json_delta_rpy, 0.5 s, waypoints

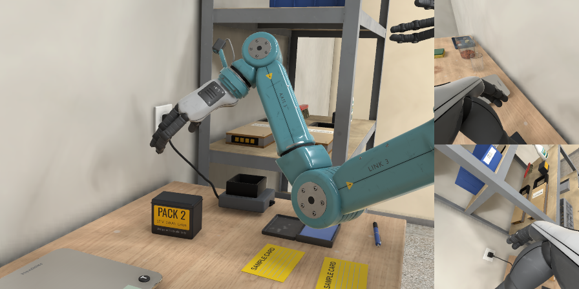R 430 83 1322, 37 93 -4, 84 -35 -41, 96, tips 15 -12 123, 21 106 124, 4 106 125. L 538 514 1088, 61 24 -75, 54 -82 18, 90, tips 15 5 125, 21 -99 126, 4 -99 125. Camera -266 734 1248, 91 -35 -21, -35 -94 3

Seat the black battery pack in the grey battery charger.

{"right": {"position": {"x": -0.5, "y": 0.3, "z": 0.1}}, "left": {"position": {"x": 0.5, "y": -24.9, "z": -60.5}, "rotation": {"roll": 0.3, "pitch": 14.3, "yaw": 14.5}, "thumb": {"thumb_x": 0.1, "thumb_y": 0.3, "thumb_z": 0.0}, "index": {"index_x": 0.0, "index_y": -0.6, "index_z": -0.5}, "middle": {"middle_x": 0.0, "middle_y": 0.4, "middle_z": 0.0}}}
